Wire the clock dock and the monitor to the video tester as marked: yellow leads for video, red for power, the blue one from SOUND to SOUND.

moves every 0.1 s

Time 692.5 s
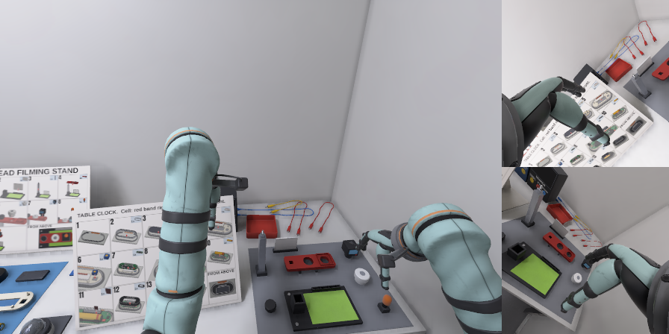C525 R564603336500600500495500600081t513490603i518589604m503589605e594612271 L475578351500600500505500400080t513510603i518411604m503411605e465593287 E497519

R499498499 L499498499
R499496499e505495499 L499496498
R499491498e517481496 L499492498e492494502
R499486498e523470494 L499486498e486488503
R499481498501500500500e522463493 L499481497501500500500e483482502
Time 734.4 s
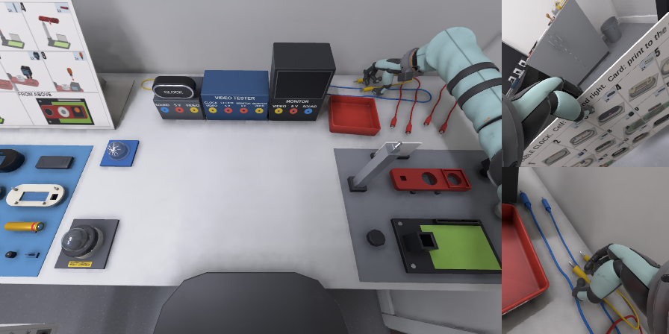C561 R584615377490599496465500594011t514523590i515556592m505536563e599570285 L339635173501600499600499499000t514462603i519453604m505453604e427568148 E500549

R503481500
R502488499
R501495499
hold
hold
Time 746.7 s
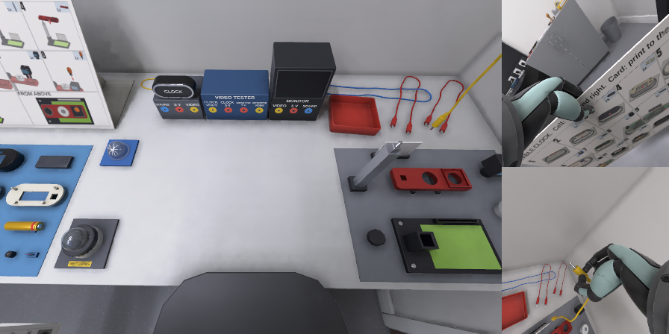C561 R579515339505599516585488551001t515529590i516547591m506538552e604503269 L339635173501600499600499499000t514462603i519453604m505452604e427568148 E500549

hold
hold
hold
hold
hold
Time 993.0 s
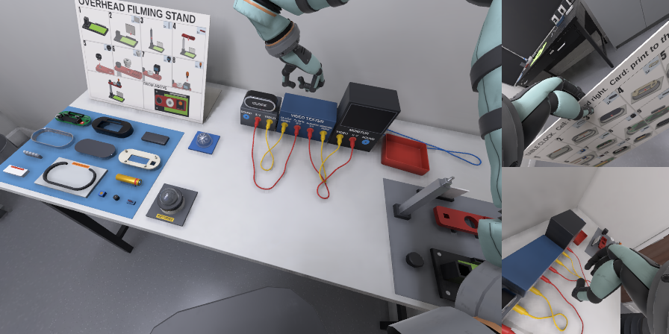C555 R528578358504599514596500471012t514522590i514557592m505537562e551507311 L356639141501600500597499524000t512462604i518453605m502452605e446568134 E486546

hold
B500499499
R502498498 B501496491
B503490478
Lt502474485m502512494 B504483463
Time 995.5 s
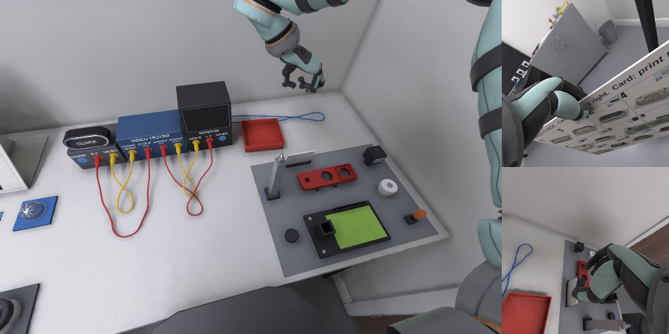C555 R528578357505599513596500471012t514522590i514557592m505537562e551507310 L356639141502600500597499524000t512462604i520455604m504451606e446568134 E486546

R511509509499485500500t500503499i500496498m500500499
R513512510499483501500t500502500i500498500m501500500
R513512510500482501500t500502499i500498499m500500499
R513511510500482500500t501505498i501495498m500500498 Lt507473484i497517491
R513511509500483500500t500499500i500499500m500500501
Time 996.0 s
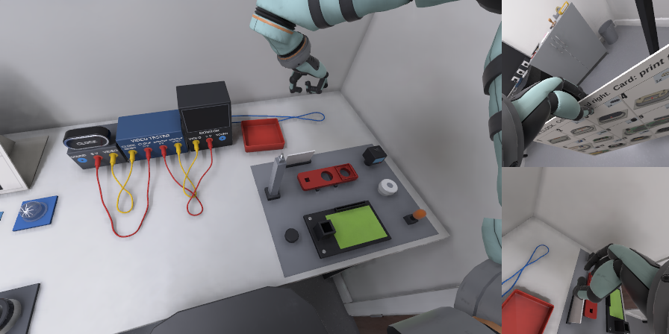C555 R533585363500599513600500502007t514525589i515553590m505537561e558509311 L356639141501600500597499524000t512462604i519455604m504451606e446568134 E486546

R513511509499483500500t500499501i500502501
R513511509499482500500 Lt509473484i500515492
R512511509500482500500
R513510510500483500500
R513511510500483500500
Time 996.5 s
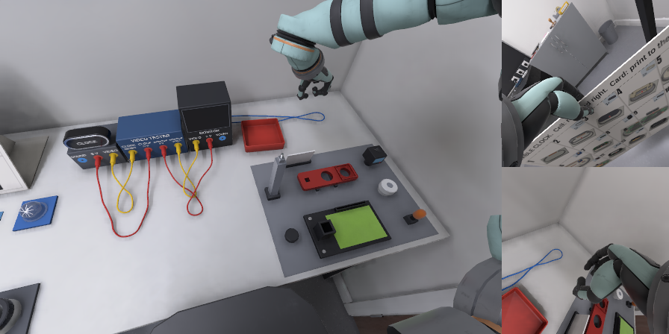C555 R540592369497599510594499535009t514525590i515555591m506536563e566512311 L356639141501600500597499524000t512462604i514453604m504453605e446568134 E486546

R512511510500482500500
R512512510499482500500 Lt506474485m500509495
R513512510499483500500e520512499
R512511510500483500500e523515499 Lt501476486i503519491m500505497
R513512510500482500500 Lt497479488i503520491
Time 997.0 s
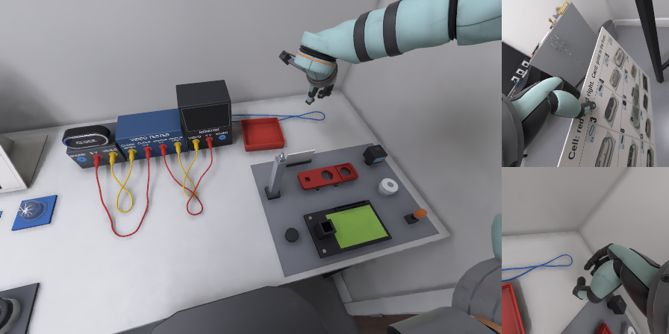C555 R545598374495600507579500562009t514525590i515555591m506536563e577517311 L356639141501600500597499524000t520458602i513451604m503459602e446567134 E486546

R513511509500482500500 Lt494481489i503521490m500501500
R512512509500483500500 Lt492482490m500501500
R512511510501483500500
R513511510500482500500 Lt490482490
R513511510500482500500
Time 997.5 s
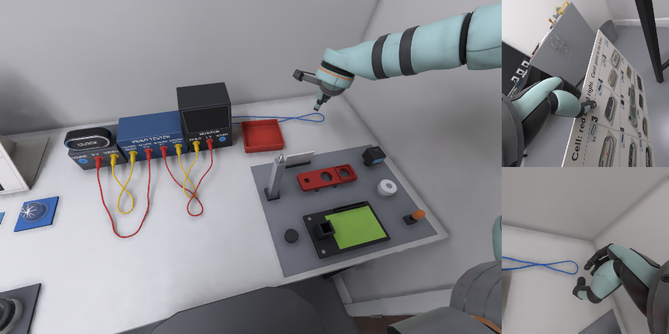C554 R552607381494600504550500586009t514525590i515555591m506536563e585524310 L356640141502600500597499524000t522457602i515452605m504461601e445568134 E486546

R512511510500483500500 Lt489482489m500502499
R512511510500483500500
R511511510501482500500
R510512509500482499500 Lt488482489i501521489
R510513509500483499500
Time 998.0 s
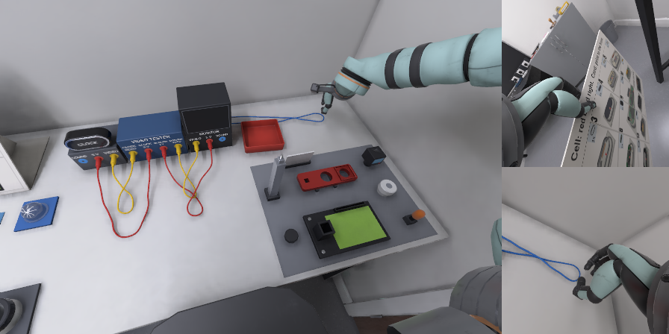C554 R558614386494600501519500598009t514524590i515555591m506536563e589530309 L356640141501600500597499524000t522458602i515451605m503461601e445568134 E486546

R509513508500483500500 Lt486482489
R508513507500482500500
R506515505501482500500 Lt485480488i499520490m501503498
R504516502501484500500 Lm501505496
R503509501501490500500
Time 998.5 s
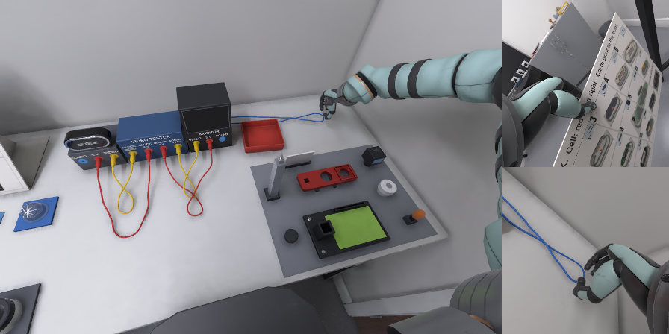C554 R561622389495600499489500599009t514524590i515555591m506536563e590539310 L356640141501600500597499524000t520459603i517451605m503459602e445568134 E486546

R501502500
Li501522489
R500498499
hold
R501500499
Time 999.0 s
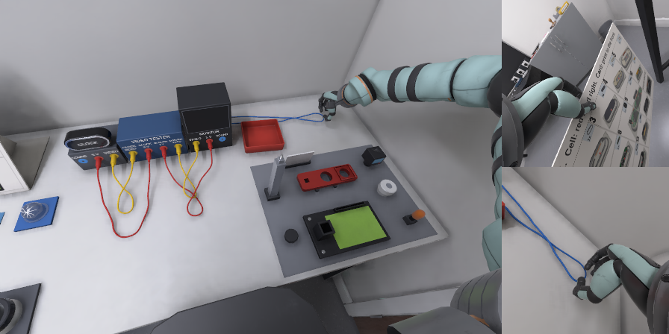C554 R561624390495600500483499599009t514524590i515555591m506536563e591540310 L356640141501600500597499524000t520459603i517451605m503460601e445568134 E486546

R500506499 Li500521490
R500513499500500499500
R500514499
R501512500 Lt486480487i500522489m502506496
R501510500
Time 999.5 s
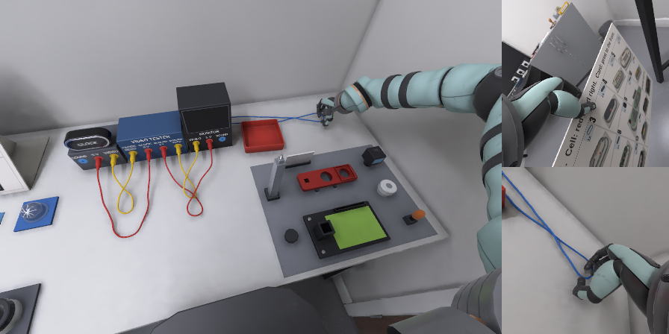C554 R561630390495600499483500599009t514524590i515555591m506536563e589544311 L356639141501600500597499524000t520459603i516451605m503460601e445568134 E486546

R501507500
Lt485478487i499520490m499503498
hold
hold
R501501499t500504501i500496501 Lt485477486i498519490m499505497
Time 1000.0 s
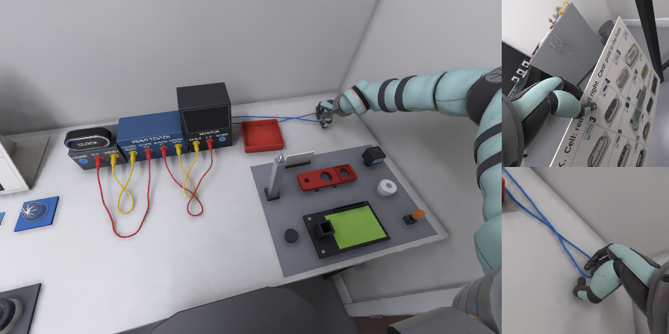C554 R561632390495600500483499599008t514525590i515555591m506536563e588546312 L356640142501600500597499524000t521460603i518452605m505458602e445568135 E486546

hold
Ri500496501
Rt500502500i500496500 Li497518491m501508495
R501501500i500495500
Rt500501500 Li496517492
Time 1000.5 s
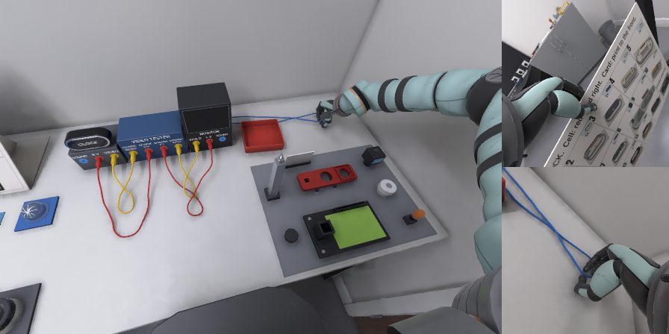C554 R562632390495600500483499599001t514529590i515549591m506536563e589546312 L356640142501600500597499524000t520462604i522452605m507457603e445568135 E486546

Rt500502501i500496501 Lt486474484i495514494m497505497
Rt500503501i500496501
Rt500504500i500496500 Lt488475485i498517492m498508496
Rt500504500i500496500 Lt489477486i498519491m499510494
Rt500504500i500496499
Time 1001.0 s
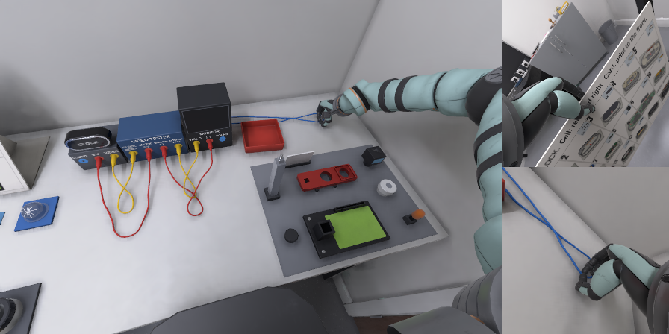C554 R562632390495600500483499599000t514532591i516544592m506536563e589546312 L356640142501600500597499524000t516461604i520451605m504455603e445568135 E486546

Rt500504500i501496499 Lt490476485i497517492m501512493
R501501499t500501499i500499499 Li494511495m503515491
Rt501503498i501497498m500500498 Li495506497m504518488
Rm500500497 Lt503476487i497505497
Lt508479491i499507497m501518489
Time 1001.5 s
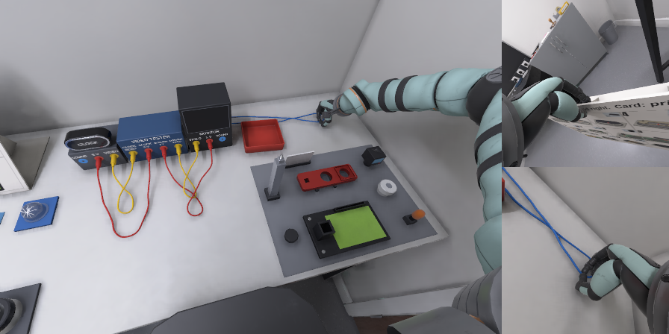C554 R562632390495600500483499599000t515532590i516544591m506537561e589545312 L356640142501600500597499524000t498459600i518460602m505452604e445568135 E486546

R500500499m500500497 Lt511481492i499505498m500518489
Lt515483494i499507496m500517490
Lt518477488m500511495
Rm500500498
R500496500
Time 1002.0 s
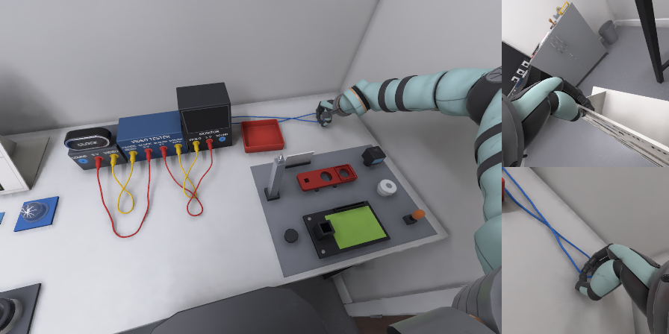C554 R561632390495600500483499599000t515532590i516544591m506537558e588545312 L356640142501600500597499524000t498457599i517466598m504451605e445568135 E486546

R501492499499500501500
R501486499
R500481499
R499474500501500500500
R498468501502500500500
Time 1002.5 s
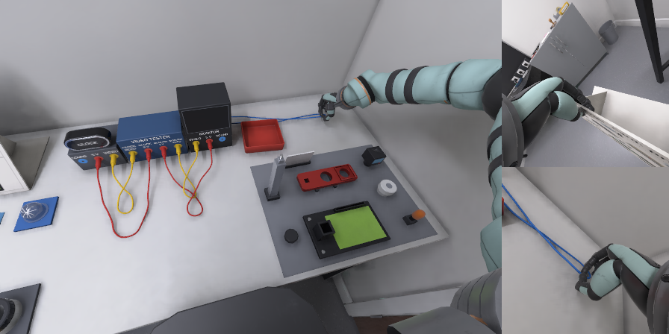C555 R561624390495600500483499599000t515532591i516544592m506537557e591541310 L356639141501600500597499524000t498456599i517466599m504451606e445568134 E486546

R495463503503500500500
R492461504504500501500
R489461505506501502500
R487461506508501502500
R486461506508500501500
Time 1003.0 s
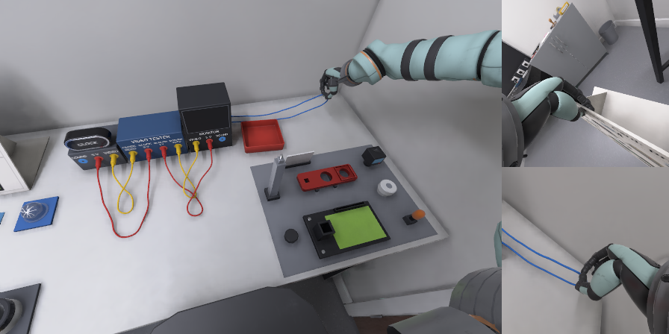C554 R556604393493599510484489598000t515532591i516544592m506537557e592530307 L356639141501600500597499524000t498456599i517466599m504451606e445568134 E486546

R485462507509500501500
R485463508510500502500
R486462508509501502500
R486462508509501502500e497488498
R485462507509500502500
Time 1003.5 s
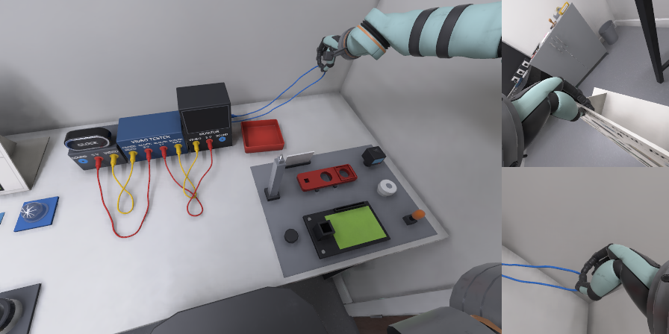C554 R548584399490596527486472595000t515532591i516544592m506537557e592524305 L356640142501600500597499524000t498456599i517466599m504451606e445569134 E486546

R485462505509500501500
R485462503509500501500
R485460501508500502500
R485460500508500502500
R485461498507499501500
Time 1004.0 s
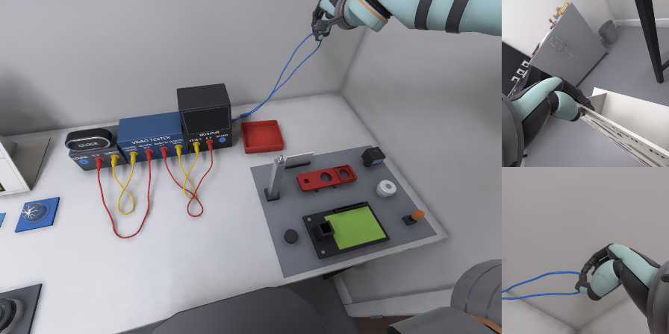C554 R539563401488590541487457589000t515532591i516544592m506537557e591519304 L356640142501600500597499524000t498456599i517466599m504451606e445569135 E486546

R486461496507499501500
R486461496507499502500
R485462497506499502500
R485462496506500501500
R486461494507500501500e494486495
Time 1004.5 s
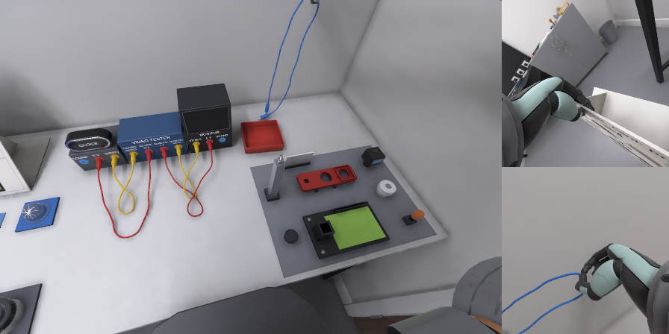C554 R531542400485584552486446583000t515532591i516544592m506537557e589513302 L356640142501600500597499524000t498456599i517466599m504451606e445569135 E486546

R486460493507499502500
R486460494507499502500
R486460495507500501500
R486460495506500501500
R487460493506499502500
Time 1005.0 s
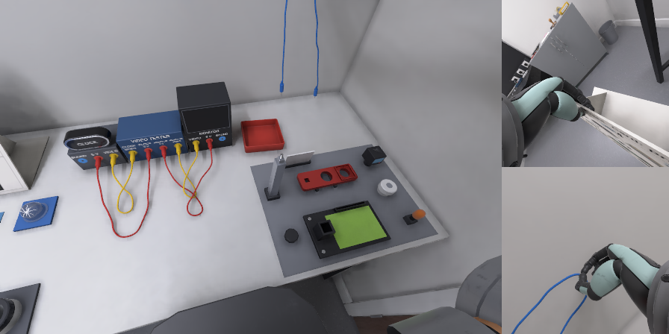C555 R523520397483577562487436576000t515532591i516544592m506537557e586505300 L356639141501600500597499524000t498456599i517466599m504451606e446568134 E486546

R488462490507499502500
R491466482506499501500
R494472473504500501500
R498480466503500501500
R502489461
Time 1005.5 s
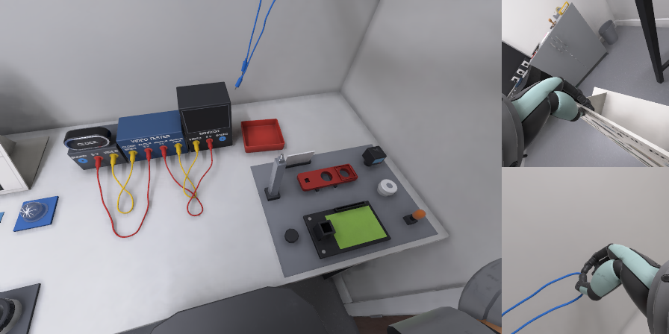C555 R518504386480570569488429569000t515532591i516544592m506537557e588500295 L356639141501600500597499524000t498456599i517466599m504451606e446568134 E486546

R504495459
R505498459500500500500e518496481
R505499462e517497482
R506500465e515499484
R506500470
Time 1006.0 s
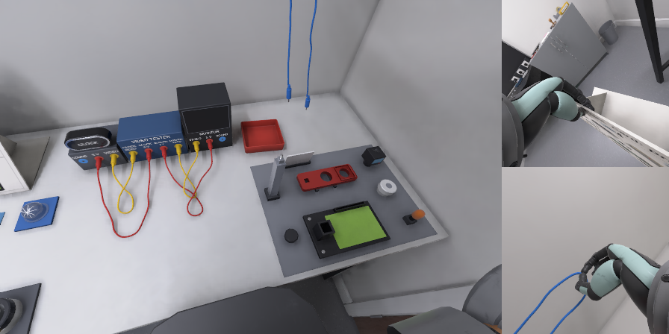C554 R520503365480569570488428568000t515532591i516544592m506537557e598499285 L356640142501600500597499524000t498456599i517466599m504451606e445568135 E486546

R504501476
R503501485
R502500494
hold
hold
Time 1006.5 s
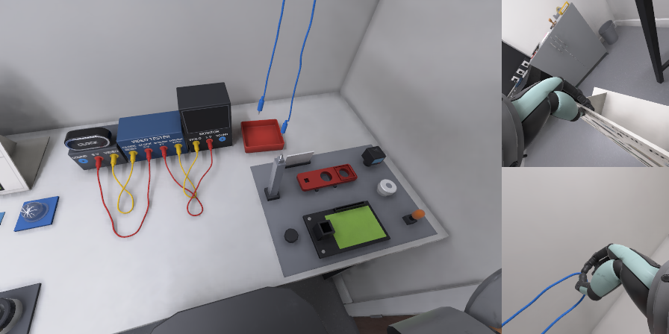C554 R521503358480569569488428569000t515532591i516544592m506537557e601500282 L356640142501600500597499524000t498456599i517466599m504451606e445568135 E486546

hold
hold
hold
hold
hold
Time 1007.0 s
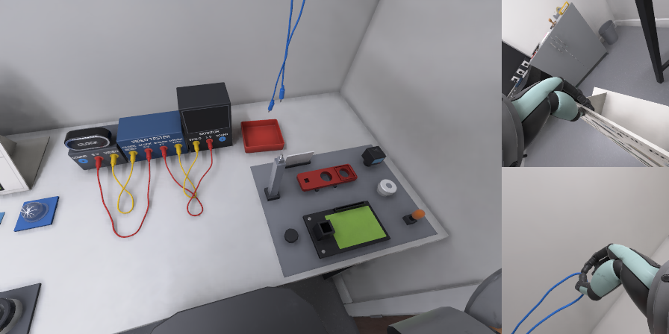C554 R521504358480570569488428569000t515532591i516544592m506537557e601500282 L356640142501600500597499524000t498456599i517466599m504451606e445568135 E486546

hold
hold
hold
hold
hold
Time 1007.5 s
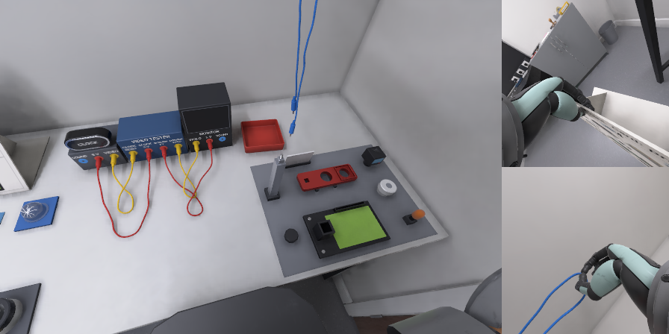C554 R521504358480570569488428569000t515532591i516544592m506537557e601500282 L356640142501600500597499524000t498456599i517466599m504451606e445568135 E486546

hold
hold
hold
hold
hold
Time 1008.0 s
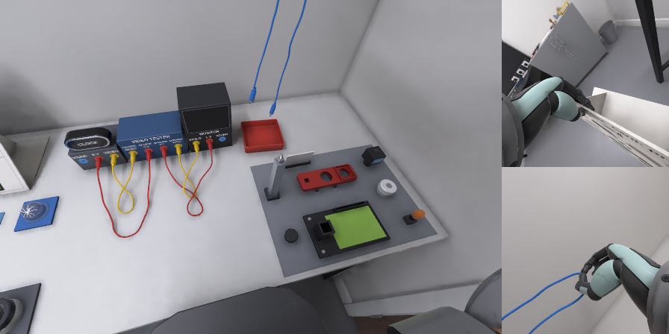C554 R521504358480570569488428569000t515532591i516544592m506537557e601500282 L356640142501600500597499524000t498456599i517466599m504451606e445568135 E486546

hold
hold
hold
hold
hold
